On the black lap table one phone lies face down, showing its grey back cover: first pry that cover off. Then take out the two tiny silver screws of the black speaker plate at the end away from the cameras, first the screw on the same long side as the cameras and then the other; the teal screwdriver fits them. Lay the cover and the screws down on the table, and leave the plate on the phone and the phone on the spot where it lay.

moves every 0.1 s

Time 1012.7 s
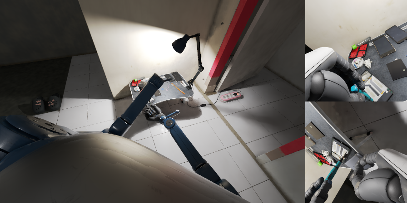C549 R488683406439463570475593528000t546611635i541656673m507557591r486554583l469553578e570653253 L493678427500600505556504417004t522445677i534420678m509419677r486439579l468440572e441654315

L502500500500473502500
L502501500499473502500
L502501501499473502500e538489514
L502500500499473501500
L502501500499473501500
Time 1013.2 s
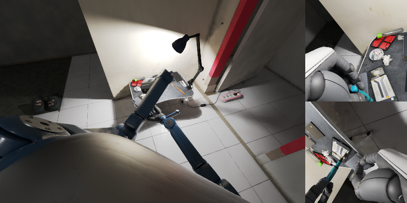C549 R488683406439463570475593528000t546611635i541656673m507557591r486554583l469553578e570653253 L493678427497600504589504455004t522445677i534420678m509419677r486439579l468440572e461650320

L501500501499473501500e541484512
L501500501499478502500e542485506
L501501500500484502500e536488501
L501501499500492501500
L500501499500497501500
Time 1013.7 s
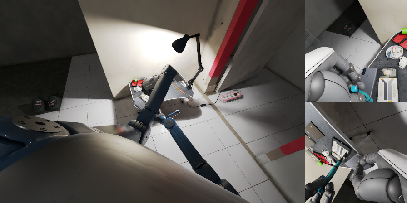C549 R488683406439462570475593528000t546611635i541656673m507557591r486554583l469553578e570653253 L494678428496600503599504487004t522445677i534420678m509419677r486439579l468440572e479644322

hold
hold
L500498499e504499499
L500496499e506499498
L500494499e506498499
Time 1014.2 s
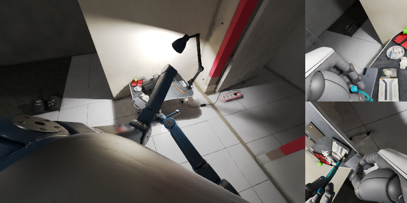C550 R488683406439463570475593528000t546611635i541656673m507557591r486554583l469553578e570653253 L493678427495600502599505488004t522445677i534420678m509419677r486439579l468440572e480643322

L500492499500502500500
L500493499500512500500e487507496
L499497498501523501500e466516492
L497499497501537500500
L497499497500548500500e437525478
